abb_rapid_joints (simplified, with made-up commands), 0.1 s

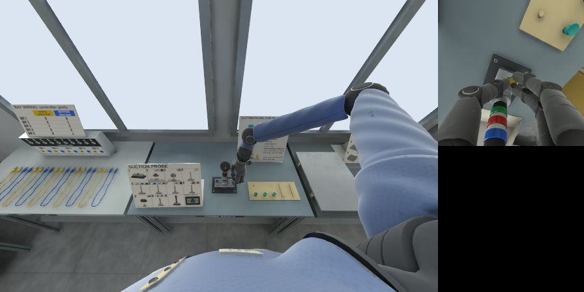R joints 84 42 -122 112 -50 -10 -37, 589 -190 87, -6 16 -98, -98 -19 3, 1, tips 0 -13 176, 15 11 178, -15 12 177. Torso joints 935. Base. Head -9 48. Camera 135 -19 949, 66 -10 -75, -16 -99 0
MoveAbsJ [83.9,42.1,-122.5,111.6,-49.8,-10.2,-36.8], v10, fine, tool0;
g_MoveTo 1.5;
Set_thumb [0.0,-12.6,176.0];
Set_index [15.2,11.3,177.7];
Set_middle [-15.2,11.6,177.5];
Set_torso [935.0];
Set_base [0.0,0.0,0.0];
Set_head [-9.0,48.1];

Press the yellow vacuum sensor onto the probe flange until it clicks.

MoveAbsJ [83.8,40.3,-122.3,110.8,-50.3,-9.4,-39.3], v100, fine, tool0;
g_MoveTo 0.0;
Set_thumb [0.0,-4.9,172.8];
Set_index [15.2,5.8,175.6];
Set_middle [-15.2,5.8,175.4];
